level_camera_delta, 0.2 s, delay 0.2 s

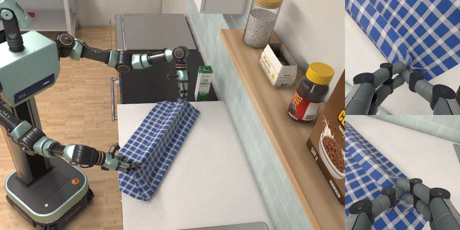R -64 1159 916, 83 51 24, 40 -23 -89, 0, tips 0 -6 146, 12 0 145, -12 5 147. L 158 1166 1397, 12 87 -48, -22 49 84, 0, tips 0 7 146, 12 -5 147, -12 -4 148. Camera 2194, 6 68 73, 100 -9 0

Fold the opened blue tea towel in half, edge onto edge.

R459527519506487502500t500518490i500491495m500485493 L463526519499503515500t500467477i500526485m500528483
